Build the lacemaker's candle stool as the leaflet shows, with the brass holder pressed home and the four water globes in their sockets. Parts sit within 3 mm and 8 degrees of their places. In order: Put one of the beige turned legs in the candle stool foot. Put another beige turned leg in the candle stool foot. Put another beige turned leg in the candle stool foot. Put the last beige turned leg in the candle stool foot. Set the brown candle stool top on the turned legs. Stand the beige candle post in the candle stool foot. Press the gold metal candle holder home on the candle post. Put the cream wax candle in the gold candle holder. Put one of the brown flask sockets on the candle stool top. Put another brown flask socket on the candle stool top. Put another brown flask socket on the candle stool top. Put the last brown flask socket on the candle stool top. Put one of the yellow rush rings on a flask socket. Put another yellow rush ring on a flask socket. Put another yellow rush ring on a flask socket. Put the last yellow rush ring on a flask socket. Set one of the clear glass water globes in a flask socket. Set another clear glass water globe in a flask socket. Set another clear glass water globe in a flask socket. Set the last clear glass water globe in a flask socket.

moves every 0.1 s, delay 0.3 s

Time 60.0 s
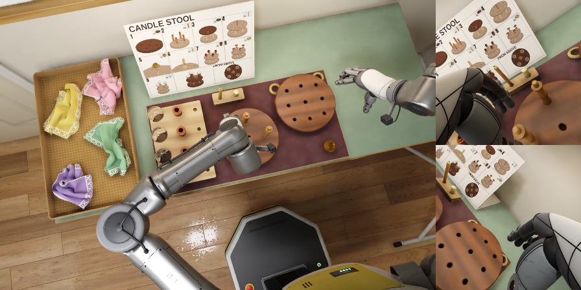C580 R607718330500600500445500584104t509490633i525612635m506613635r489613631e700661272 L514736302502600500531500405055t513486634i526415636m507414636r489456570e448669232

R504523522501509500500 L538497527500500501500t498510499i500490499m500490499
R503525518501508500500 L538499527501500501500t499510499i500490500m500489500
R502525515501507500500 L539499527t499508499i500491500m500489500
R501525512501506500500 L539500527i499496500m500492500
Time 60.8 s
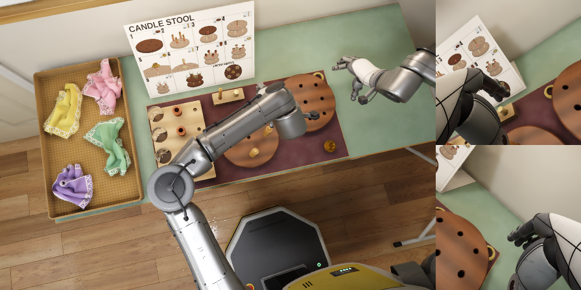C580 R610736347499600500465500594104t509490633i525612635m506613635r489613631e693670279 L541729323501600499531499405104t509510633i526390636m507389635r489456571e474666253

R498519502e494510505 L509533507
R498516501501500500500 L501536501
R498513500 L499532499
R499513499 L500528498
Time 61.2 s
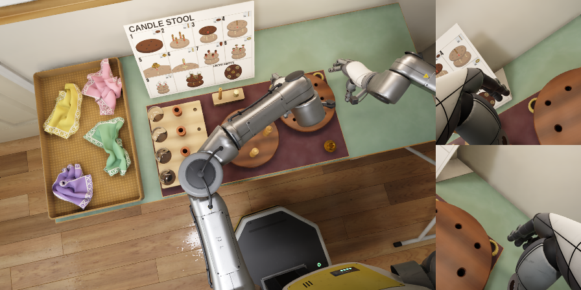C580 R610746350500600500469500595104t509490633i525612635m506613635r489613631e690675281 L554735333500600499531499405104t509510633i526387635m507388635r489456571e490671260

R500511500 L500523499
R500508500 L499518499
R500506499 L498514498
R499503499 L499509498
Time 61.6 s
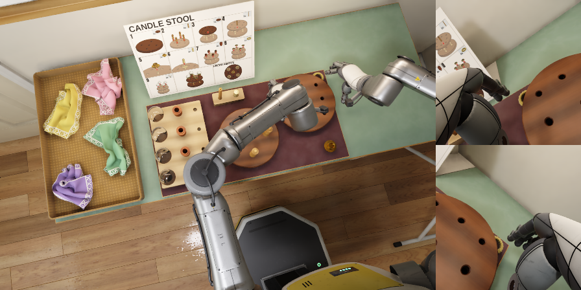C580 R609754351500600500469500595104t509490633i525612635m506613635r489613631e689678282 L555750334500600500531500405104t509510633i526388635m507388635r489456571e492679261

R499502499 L500505498
L500502499
L499500499
hold
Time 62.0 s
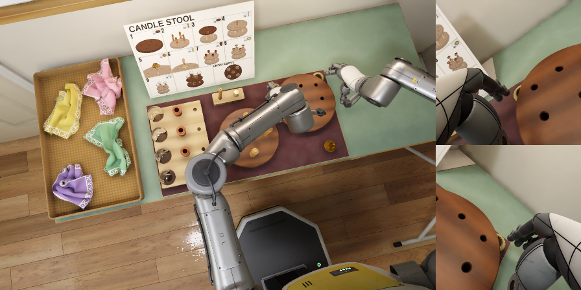C580 R609756351500600500469500595104t509490633i525612635m506613635r489613631e688680283 L555756334500600500531500405104t509510633i526388635m507388635r489456571e492683261

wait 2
R499498498
R498497497
L499498498
hold
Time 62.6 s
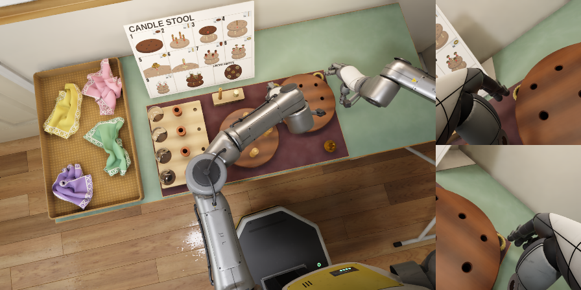C580 R609757351500600500469500595104t509490633i525612635m506613635r489613631e688680283 L555756334500600501531500405104t509510633i526388635m507388635r489456571e492683261

hold
hold
R500501499 L500501499
R499503499 L500504500
R499506498 L500507500
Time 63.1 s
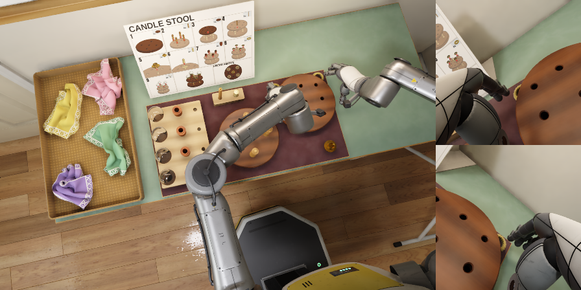C580 R609756351500600500469500595104t509490633i525612635m506613635r489613631e688680283 L554756333500600501531501405104t509510633i526388635m507388635r489456571e492683260

R499508498 L500509499
R499510498 L501509499
R499509498 L501509499
R499507498 L500507499
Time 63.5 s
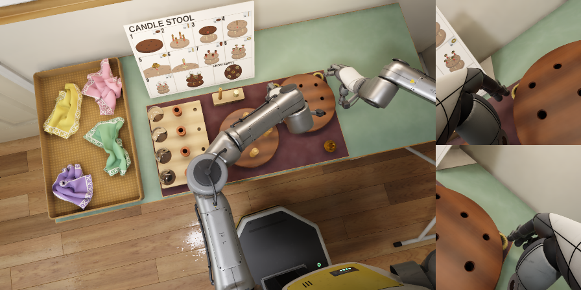C580 R609758351500600500469500595104t509490633i525612635m506613635r489613631e688680283 L555758334500600500531500405104t509510633i526388635m507388635r489456571e493684261

R499505498 L500505499
hold
hold
hold
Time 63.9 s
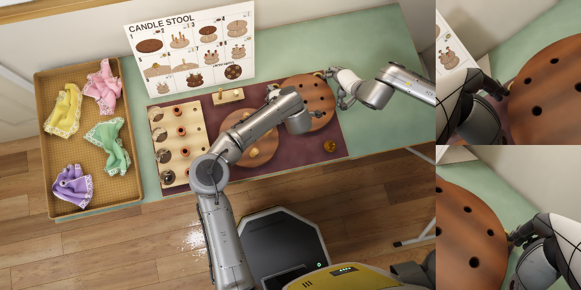C580 R609762350500600500469500595104t509490633i525612635m506613635r489613631e687683283 L555762334500600500531500405104t509510633i526388635m507388635r489456571e494686261

R498498499 L500499499
L501499499
R497499498 L502499499
R497499497 L502499499
R497499497 L503499500
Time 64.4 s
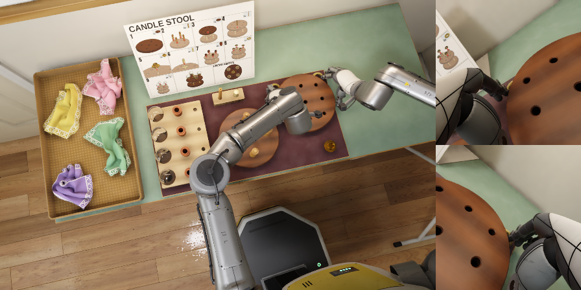C580 R608763350500600500469500595104t509490633i525612635m506613635r489613631e687683283 L555763334500600501531500405104t509510633i526388635m507388635r489456571e494687261

R497499498 L503499500
R496499498 L503499500
R496499498
R496499498 Lt500498501
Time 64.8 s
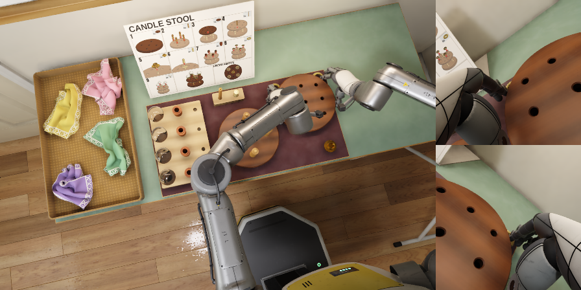C580 R608763350500600500469500595104t509489633i525612635m506613635r489613631e687683283 L556763334500600500531500405104t509511633i526387635m507388635r489456571e495687261

hold
Rt500502501 Lt500496501
hold
Rt500503501 L502499499t501495502
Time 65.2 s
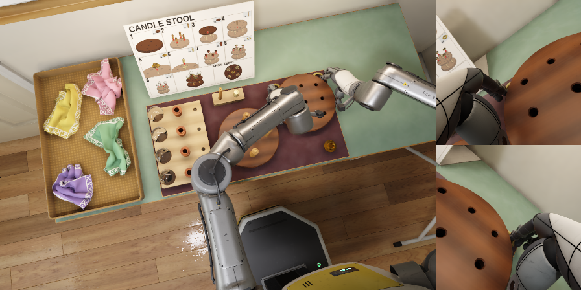C580 R607763350500600500469500595104t509488633i524613635m506613635r489613631e686683284 L556763335500600500530500405104t508512632i525387635m507388635r489456571e496687261

R497498498i501500500 L502498499t501494502
R497497498 L502497500t501494502
R497495498t501504501 L502495500t501494502
R497494498i502499500 L502494499t501494502
R497492497i502498501 L502492499t501494502i501501501
R497490497 L502491499
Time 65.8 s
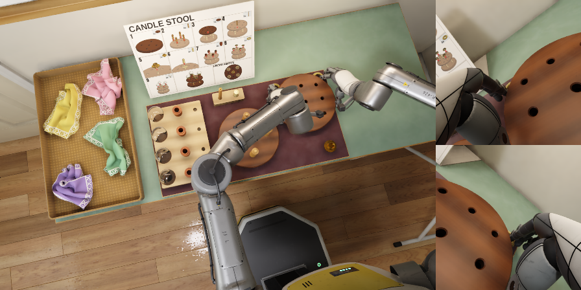C580 R607763350500600500469500595104t509489633i524613635m506613635r489613631e687683284 L557763334500600500530500405104t509512632i525387635m507388635r489456571e495687261

R497490498 L501490499
R497490498i501497501 L501490499i501501500
R498492498i501497501 L501492500t500498500
R499493499t500499500 L500494499t500502499i500498499
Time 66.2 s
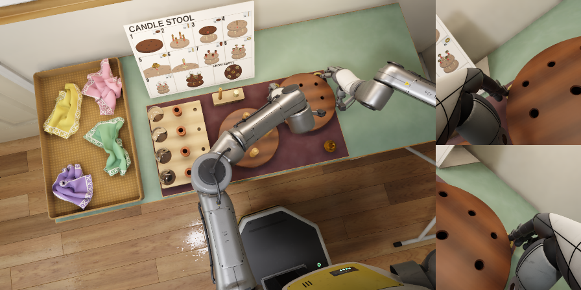C580 R607760350500600500469500595104t509490633i525614634m506613635r489613631e687682283 L557760335500600501531501405104t509509633i525388635m507388635r489456571e496685261

Rt500498500i499501500 L499495499t499504499
R499496499 L499496499t499504499
hold
hold
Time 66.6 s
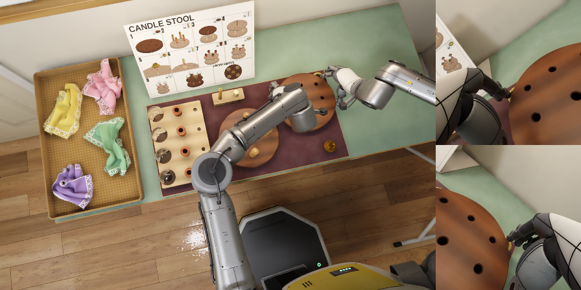C580 R606757349500600500469500595104t509492633i526611635m506613635r489613631e687681284 L558758335500600500531500405099t509506634i526393636m507388635r489456571e496684261

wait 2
Rr500491501
Rr499460495
Ri501502500r500435467
Rr500447446
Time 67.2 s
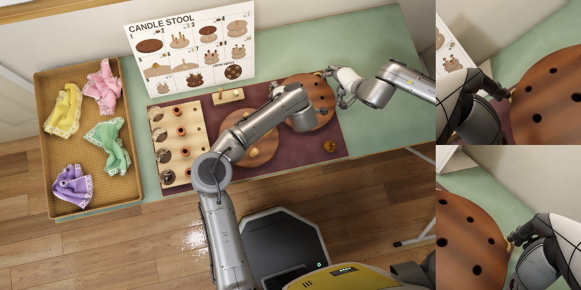C580 R606757350500600500469500595104t509490633i525611635m506613635r489613631e687680284 L558757335500600501531500405104t509510633i525393636m507388635r489456571e496683261

Rr502477454
Rr501496477
Rr501500491
Rr500500495
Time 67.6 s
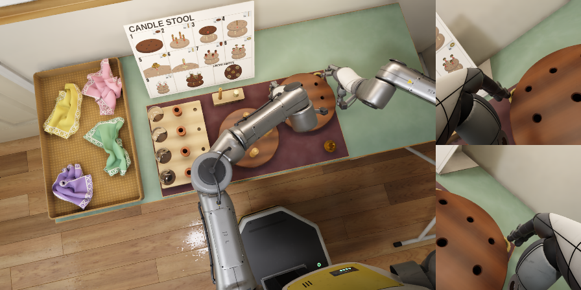C580 R606757350500600500469500595104t509490633i526612635m506613635r488546597e687680284 L558757335500600501531500405104t509510633i525393636m507388635r489456571e496683261

R501499499500500501500t501505501i500494501m500497500 L498498498500500499500t501494501i500498499m500504500e498506499
R503498499499500504500t501509501i500490501m500493500 L496498497501500496500t501491501i500502499m500507500
R506497501497500507500t502511500i500489500m500490500 L493497497502500492500t502489500i500504499m500510500
R509496502495500510500t502510500i500490500m500490500 L490496496502500489500t502490500i500506499m500510500
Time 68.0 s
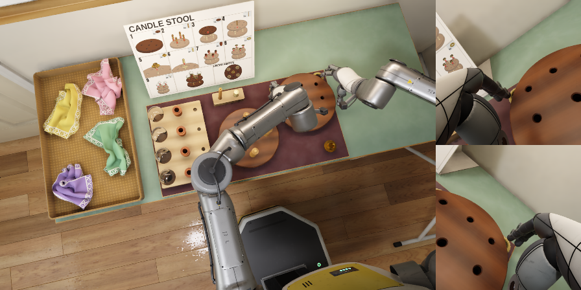C580 R606757350500600500469500595104t509490633i526612635m506613635r489543573e687680284 L557757335500600501531500405104t509510633i525393636m507388635r489456571e496683261

R510498503494500513500t501509500i500496500m500490500 L488498496502500486500t501495500i500507499m500510500
R512500504493501516500t501504500i500495500m500495500 L487500496503499483500t501496500i500503500m500505500
R511502506493501516500t500503500m500495500 L487502497503499482500t501496500i500504500m500505500
R510503507494501516500t500504500m500498500 L488504498503500484500t500499500i500501500m500501500
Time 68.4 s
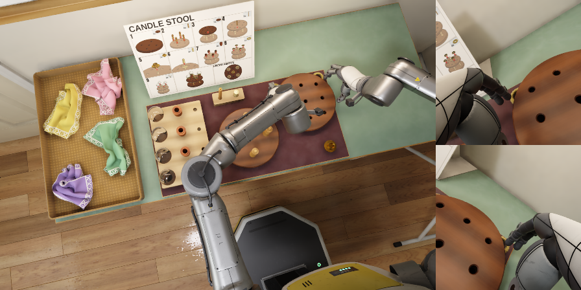C580 R608756350491600496469501595081t511503634i526599635m506602635r489543571e690681281 L556756334510599503531499405082t511497634i525398636m507398635r489456571e488685259

R508505505495501513500t501515499i499494500m500493499r500501497 L490505499503500487500t500490500i500506500m500506500r500500499
R505505503497501510500t500501500i500499500m500499500r500501500 L493504500502499490500t500499500i501500500m500501500r500500501
R502503501498500506500t499495500i500501500r500500501 L496502500501500493500t500499500i501500500m500501500r500500501
L498501499501500497500t499504500i500501500m500498500
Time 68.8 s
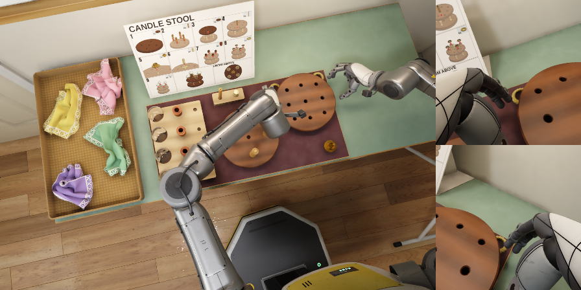C580 R612757352470594486470504595070t512508634i526594635m506595635r489543571e695686277 L552757334532594507531496405072t511493634i525404636m507405635r489456571e475692252

Li500502500
hold
hold
R499500499 L500500499
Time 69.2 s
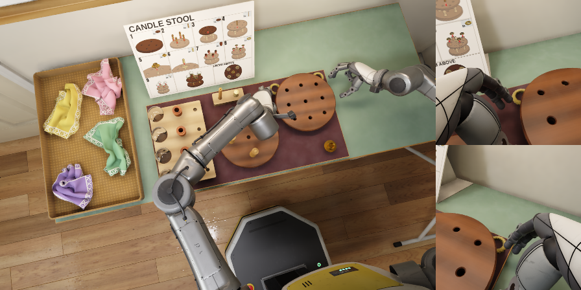C580 R613758354461590483469505595068t512509634i525593635m506594635r489543571e696692275 L550758334542591509531495405068t512490634i526405636m507407635r489456572e471696249

R498501499 L501501499
R497503498 L502503499
R497504497 L502505499
R496506497 L502507499
R496507497 L503507499
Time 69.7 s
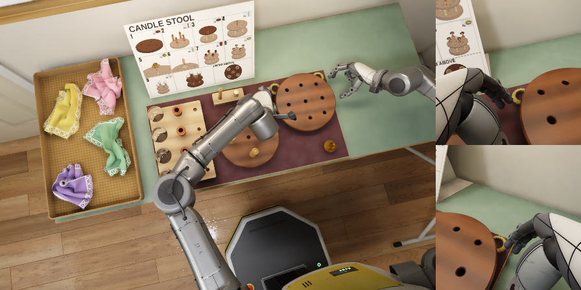C580 R613759354461590483470505595069t512508634i525593635m506594635r489543571e696692275 L550759334542591509531495405069t512492634i526407636m507406635r489456572e472696249

R496507498 L503507499
R496506498 L503505499
R497504498 L502504499
R498502498 L501502499
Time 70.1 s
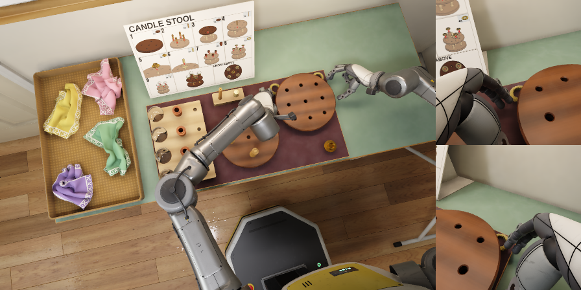C580 R612761353461590483469505595069t512508634i525593635m506594635r489543571e695693275 L551761334541591509531495405069t512492634i526407636m507406635r489456572e473698249

hold
hold
hold
R498498498 L500499499
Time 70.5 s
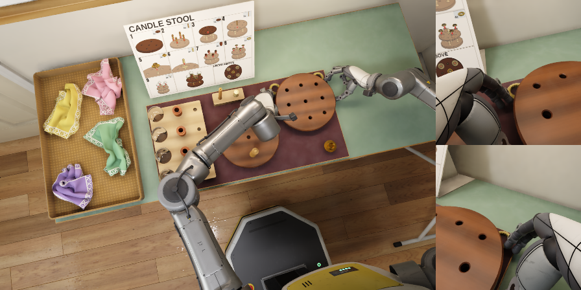C580 R611764353461590483469505595069t512508634i525593635m506594635r489543571e695695275 L553764334542591509531495405069t512492634i526407636m507406635r489456572e474699250

R497498498 L501499500
R497499498 L502499500
R497499498 L503499500
R496499498 L503499500
R496498498 L503499499
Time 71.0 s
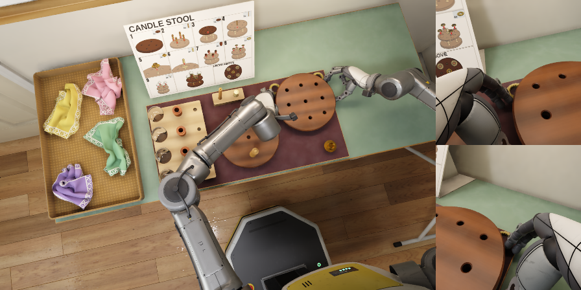C580 R610764352461590483470505595069t512508634i525593635m506594635r489543571e694695276 L553764335542591509531495405069t512492634i526407636m507406635r489456572e475699250

R495498498t500501500 L503499499t500499500
R495498497 L504499499
Lt500498500
Ri501500500
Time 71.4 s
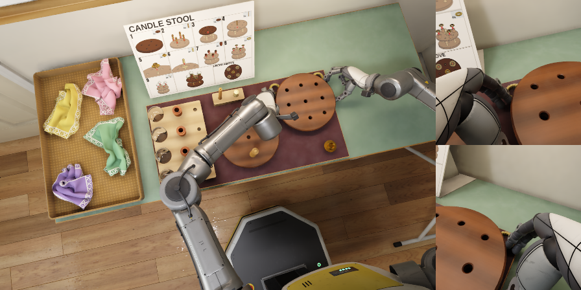C580 R610764352461591483469505595070t511507634i525593635m506594635r489543571e694695276 L554764335541591509531495405070t511493634i526407636m507406635r489456572e475699250

Rt500502500
Lt500497500
Rt500503500
L503498499500500499500i500500499
R495499498500499501500 L503498499500501499500
R495498498 Lt501497500
R496498498500499500500i501499500 L503498499500501499500t501496500
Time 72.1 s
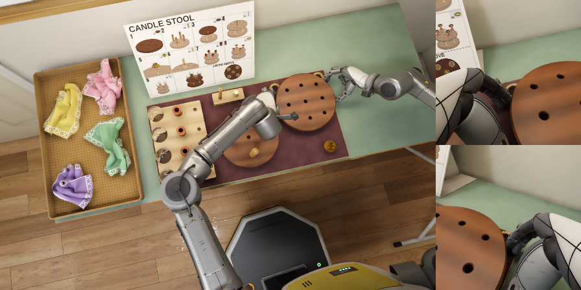C580 R609764352462591483469505595070t511507634i525594635m506594635r489543571e694695276 L554764335541591509531495405070t511493634i526406636m507406635r489456572e476699250

R496497498t501504500 L503497499
R496496497 L503496499i500501501
R496494497 L503494499
R496493497 L503492499t501496501i501501501
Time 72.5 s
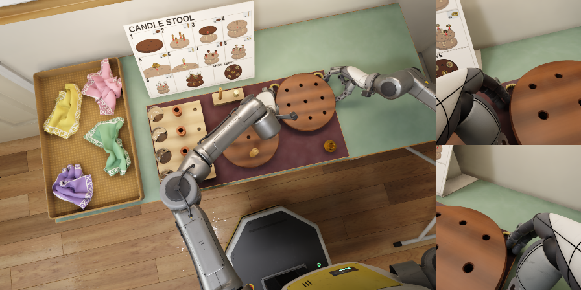C580 R609764352462591482467505594071t511507634i525594635m506594635r489543571e694695276 L554764335542591507528495404071t512493634i525406635m507406635r489456572e475699250

R496492498i501498500 L503491499
R496492498i501497501 L503491499
R496491498 L503491499t500497500i501500500m500501500
R496492498 L503492499t500492500i501503500m500504500r500500498
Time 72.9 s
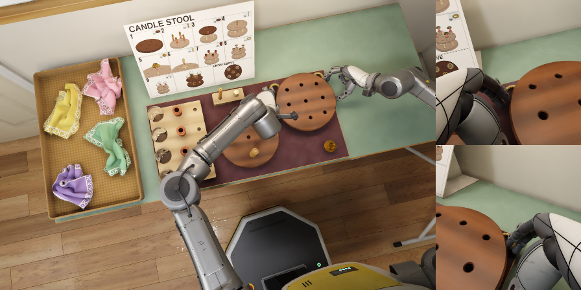C580 R609763352462591482467505594070t512508634i525595635m506594635r489543571e694694276 L554763335542591507528495404071t511493634i525406636m507406635r489456572e475698250

R496493497 L503493499t501484499i500507500m499508499r500500497
R496494497500500501500t501504501 L503494499t501479498i500510500m499509499r500500497
Ri502496500 L503495498t501484499i500507500m500504499r500500497
Lt501488499i501508500m500503500r500500497
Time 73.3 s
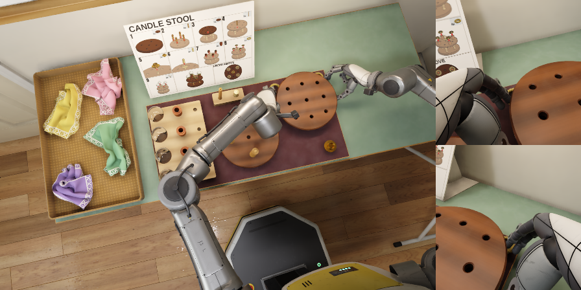C580 R609760352462591482467505594070t512508634i525595636m506594635r489543571e695693276 L554760335542591507528495404069t512492634i525406636m507409635r489456571e475697250

Rt500506500i501499500m500498500 L504497499t499497500i501503500m500496501r500500497
Rt501514499i500497500m500494499r500500497 Lt499500500i501502500m500494501r500500497
Rt501522498i500492500m500490499 Lt500497500i501505500m500500501r500499497
R495497497t501522498m500492499r500500497 L504497499m500503500r500499499
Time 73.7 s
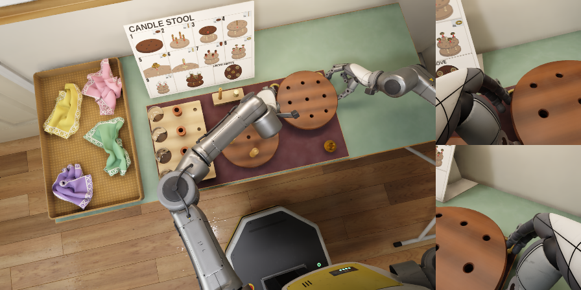C580 R610759353462591482467505594070t511507634i525594636m506594635r489543571e695693276 L554759335542591507528495404057t513485634i524408636m507415634r489456567e474696250

R495496497t501516499i501490500m500495500r500500497 L504496498t500497500i501504500m500503500r500500501
R494494497t499505500i501493500m500502501r500500497 L505493498r500500503
R494492497t499500500i501496500m500506501r500500497 L505491499t500498500i502503500m500499500
R495490497t499499500i501498500m500507501r500501497e497494504 L505489499r500500503
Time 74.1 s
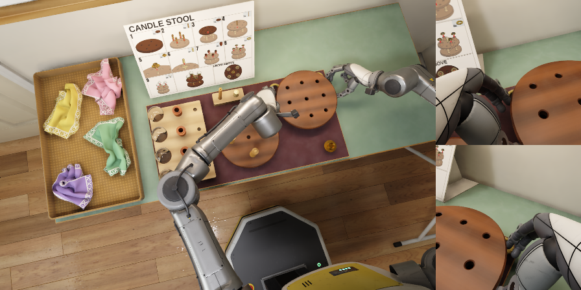C580 R610759352462591482467505594058t513515634i524594636m506585634r489543568e695693276 L554759335542591507529495404059t512487634i524409636m506414635r489455563e474696250

R495488497t499499500i502500500m500505500 L505488499
R494486497t499498500i502501500r500501499 L505486499r500501502
R494485497t499498500m500502500r500500501 L504484499501500500500
R495483497t500504500i502497500m500497500r500500503 L504482498
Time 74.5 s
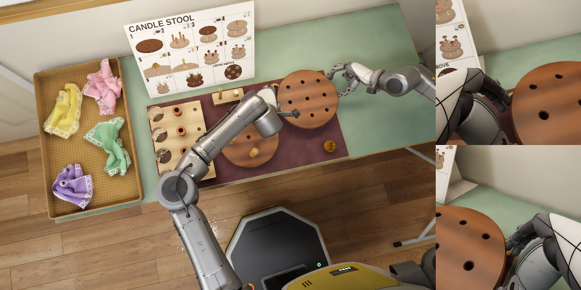C580 R610756352462591482467505594060t513514634i523591635m506590635r489544564e695691276 L554756335542591507529495404060t512489634i524410635m507414635r489456567e474695251

R495480497t501508500m500494500r500500503 L504479498r500500501
R495478497i501497500r500500503 L504477499
R495476497t501507500 L504476499
R494474497r500499502 L504475498i501501500
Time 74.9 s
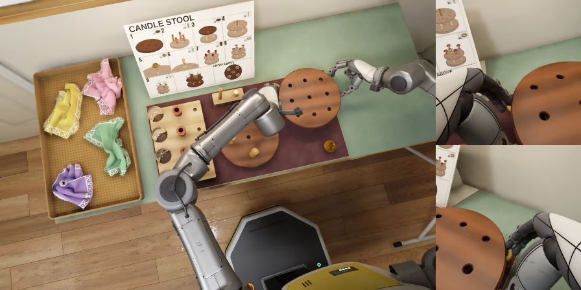C580 R610751352462591482467504594065t512509634i525592635m506590635r489544565e696687276 L554751335541591508529495404061t512489634i525410635m507414635r489456569e473692251

R492474496 L501473496
R486477492r500500501 L495476493
R481482488r500500501 L490482489
R476489486 L485489487
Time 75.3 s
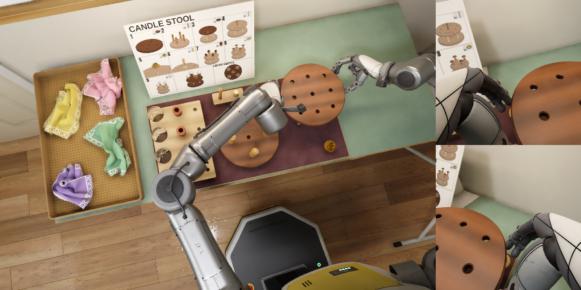C580 R609743352462591482467504594063t512510634i525592635m506586635r489544568e697683276 L554743335541591508529495404061t512489634i524410635m507414635r489456570e472687251

R474494485 L483494486
R473498484500500501500t501506500 L482497486
R473498483 L482498485
R473498483 L482498485
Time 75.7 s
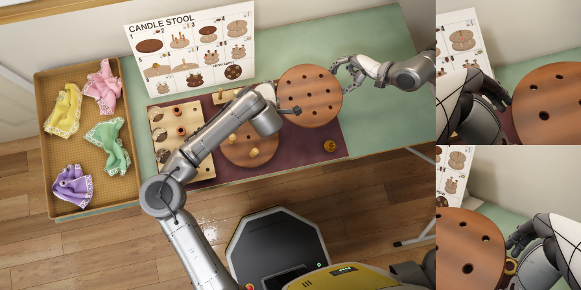C580 R604736349462591482467504594063t512510634i525592635m506586635r489544569e696679276 L549736332541591508529496404061t512489634i524410635m507414635r489456570e467682248

R474498483 L482498485
R474498483r500500501 L483498485501500499500
R473497483 L482498485
R473497483500500500500 L482498485
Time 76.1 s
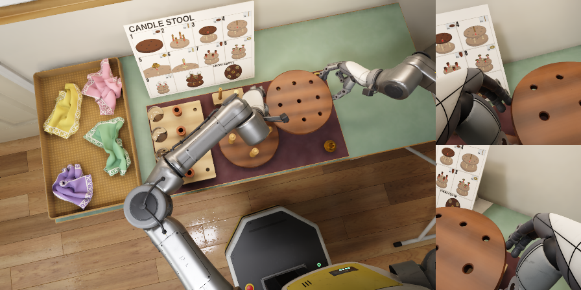C580 R594736343462591482467504594063t512510634i525592635m506586635r489544569e694678279 L538736325541591508529496404061t512489634i524410635m507414635r489456570e458682242

R473498484 L482498485
R473498484 L482498485
R473498484500500501500 L482498485
R474497484e484499511 L483498485
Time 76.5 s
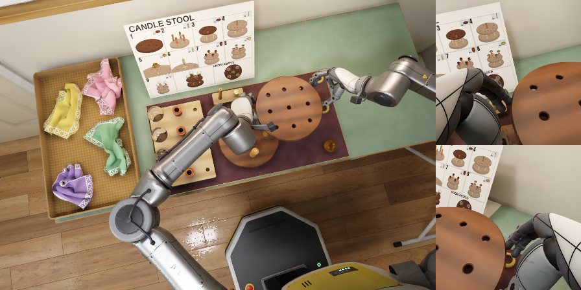C580 R585736337462591483466504594063t512510634i525592635m506586635r489544570e690678281 L530736320541591509529497404061t512489634i524410635m507414635r489456570e451681235

R474498483 L483498485e487502483
R474498483 L483498485
R474498483 L482499485
R474497484 L483497486
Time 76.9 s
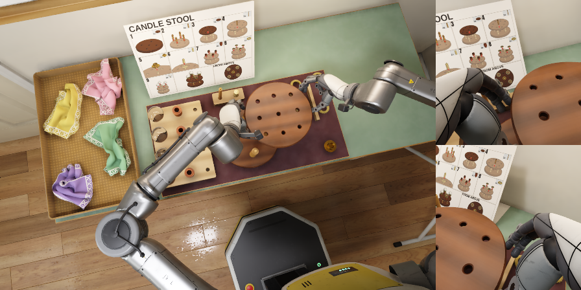C580 R576736331462591483466504594063t512510634i525592635m506586635r489544570e686677285 L521736314541591509529497404061t512489634i524410635m507414635r489456570e444680227

R474498484 L483498485
R476498484 L484498486
R477498485 L485498488
R479498486 L487498489
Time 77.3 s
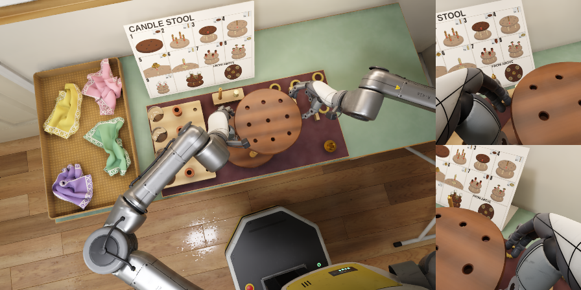C580 R568736326462591483466504594063t512510634i525592635m506586635r489544570e680678288 L513736309541591509529496404061t512489634i524410635m507414635r489456570e438680218

R480498487 L488498490
R483500488501500501500 L491500491501499499500
R485501490 L494502492
R489504492 L497504494
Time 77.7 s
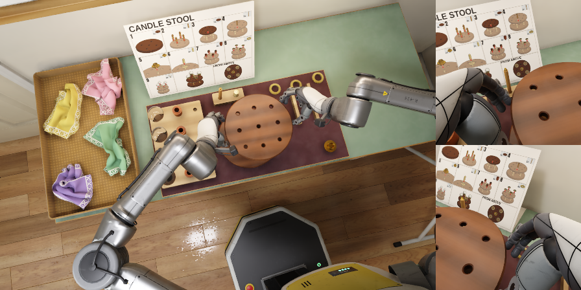C580 R560736321462591483466504594063t512510634i525592635m506586635r489544570e674679291 L504736303541591509529496404061t512489634i524410635m507414635r489456570e434678210

R491506493 L500505496500500500500
R494506495 L502506498
R496505496 L504505499
R497503497 L505503499
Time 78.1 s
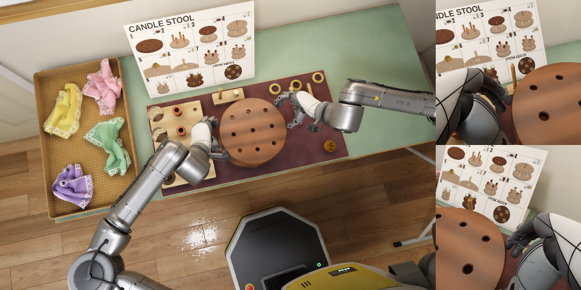C580 R555738318461591483466503594063t512510634i525592635m506586635r489544570e670681293 L500738300541591510530497405061t512489634i524410635m507414635r489456570e431678205

R497501497 L505501499
hold
L505499500
hold
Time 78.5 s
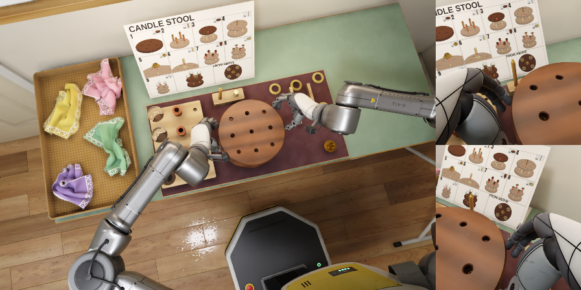C580 R555740318461591483466503594063t512510634i525592635m506586635r489544570e670682293 L499740300541591510529497404061t512489634i524410635m507414635r489456570e431679204

hold
R497499497
R497499497499500500500 L505499500500500499500
R497500498 L506500501499500499500
R497500499499501500500 L506500501
L506499501
R497499498499501501500 L505499501500500499500
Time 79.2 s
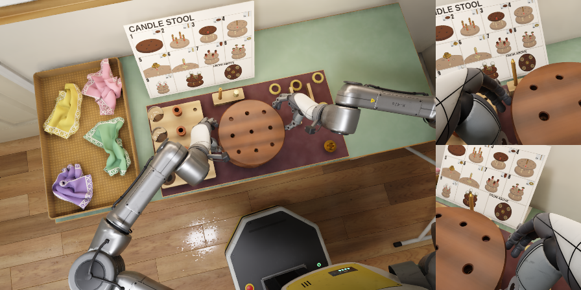C580 R555741318462591483466503594063t512510634i525592635m506586635r489544570e669682293 L499741300541591510529497404062t512489634i524410635m507414635r489456570e431679204

hold
R497498497
hold
hold
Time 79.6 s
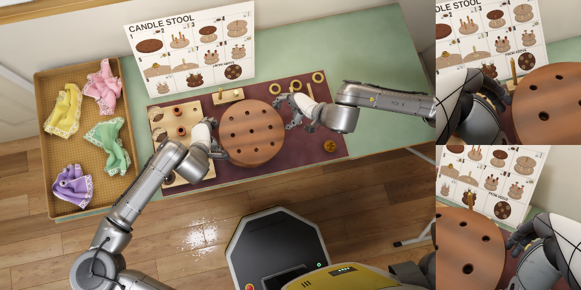C580 R555741318462591482466504594063t512510634i525592635m506586635r489544570e669683293 L500741301541591508529496404062t512489634i524410635m507414635r489456570e432680205

R497499497 L505499499
hold
R497500497 L505500500
R496501497 L505501500
R496501497 L505501500
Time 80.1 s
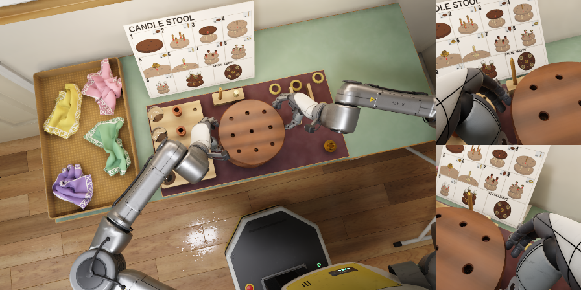C580 R555742318462591482466504594063t512510634i525592635m506586635r489544570e669683293 L500742301541591508529496404062t512489634i524410635m507414635r489456570e432680205

R496501497 L505501500
R497501497 L505501500
R497502497 L505501500
R497501497 L506501500
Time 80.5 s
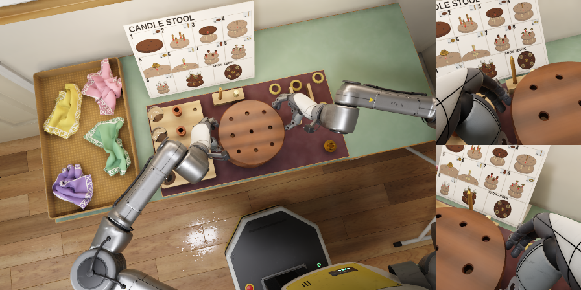C580 R555743318462591482466504594063t512510634i525592635m506586635r489544570e669683293 L500743301541591508529496404062t512489634i524410635m507414635r489456570e432680205

R496501497 L506501499
R496501497 L505501499
R496501497 L505501500
R497501497 L505501500
